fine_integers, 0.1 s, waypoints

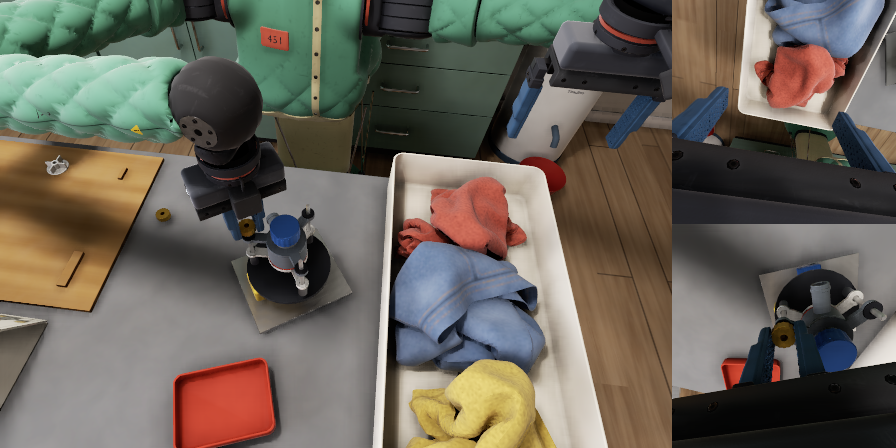R 686 28 989, 0 0 -100, -56 83 0, 22. L 593 414 1132, 0 0 -100, 0 -100 0, 110. Base. Camera 1002 172 1470, -57 -4 -82, -11 99 3
68609,2766,98901,-9199,30036,-55,2221,59331,41432,113195,31404,-1,-23,11000,0,0,0

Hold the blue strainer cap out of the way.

68555,2795,98943,-9150,30068,-33,21,59372,41446,113152,31412,0,-11,11000,2,-9,-7
